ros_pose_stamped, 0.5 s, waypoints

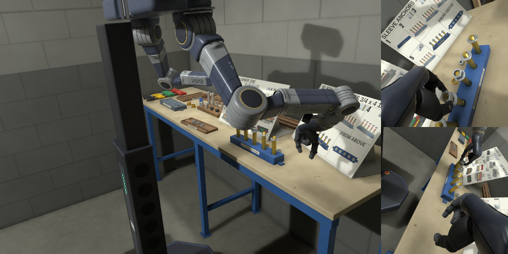R 376 -406 143, 0 0 -100, 14 99 0, 23, tips 16 20 124, 15 73 125, 7 43 74, -10 41 66, -22 39 60. L 439 -9 128, 0 1 -100, -75 66 0, 9, tips 15 -31 124, 15 -65 125, 7 -45 63, -10 -43 56, -22 -42 51. Base. Camera -357 -979 595, 43 83 -35, 87 -48 -8
right_pose: {position: {x: 0.3759, y: -0.4056, z: 0.1432}, orientation: {x: 0.069, y: 0.998, z: -0.002, w: 0.001}}
right_gripper: {position: 0.0233}
right_thumb: {thumb_x: 0.0155, thumb_y: 0.0199, thumb_z: 0.1241}
right_index: {index_x: 0.0152, index_y: 0.0730, index_z: 0.1253}
right_middle: {middle_x: 0.0066, middle_y: 0.0434, middle_z: 0.0737}
right_ring: {ring_x: -0.0101, ring_y: 0.0406, ring_z: 0.0660}
right_little: {little_x: -0.0215, little_y: 0.0389, little_z: 0.0596}
left_pose: {position: {x: 0.4385, y: -0.0090, z: 0.1276}, orientation: {x: -0.413, y: 0.911, z: 0.002, w: 0.004}}
left_gripper: {position: 0.0094}
left_thumb: {thumb_x: 0.0154, thumb_y: -0.0305, thumb_z: 0.1238}
left_index: {index_x: 0.0151, index_y: -0.0647, index_z: 0.1253}
left_middle: {middle_x: 0.0067, middle_y: -0.0451, middle_z: 0.0630}
left_ring: {ring_x: -0.0101, ring_y: -0.0431, ring_z: 0.0564}
left_little: {little_x: -0.0218, little_y: -0.0419, little_z: 0.0515}
base: {forward: 0.0000, left: 0.0000, turn_left: 0.000}

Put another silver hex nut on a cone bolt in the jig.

right_pose: {position: {x: 0.3763, y: -0.4059, z: 0.1431}, orientation: {x: 0.069, y: 0.998, z: -0.003, w: 0.001}}
right_gripper: {position: 0.0231}
right_thumb: {thumb_x: 0.0156, thumb_y: 0.0199, thumb_z: 0.1241}
right_index: {index_x: 0.0154, index_y: 0.0729, index_z: 0.1253}
right_middle: {middle_x: 0.0066, middle_y: 0.0435, middle_z: 0.0739}
right_ring: {ring_x: -0.0101, ring_y: 0.0407, ring_z: 0.0659}
right_little: {little_x: -0.0213, little_y: 0.0389, little_z: 0.0597}
left_pose: {position: {x: 0.4389, y: -0.0072, z: 0.1256}, orientation: {x: -0.030, y: 1.000, z: 0.006, w: 0.001}}
left_gripper: {position: 0.0000}
left_thumb: {thumb_x: 0.0162, thumb_y: -0.0381, thumb_z: 0.1218}
left_index: {index_x: 0.0162, index_y: -0.0569, index_z: 0.1234}
left_middle: {middle_x: 0.0067, middle_y: -0.0452, middle_z: 0.0629}
left_ring: {ring_x: -0.0102, ring_y: -0.0434, ring_z: 0.0562}
left_little: {little_x: -0.0215, little_y: -0.0419, little_z: 0.0515}
base: {forward: -0.0001, left: 0.0001, turn_left: 0.000}
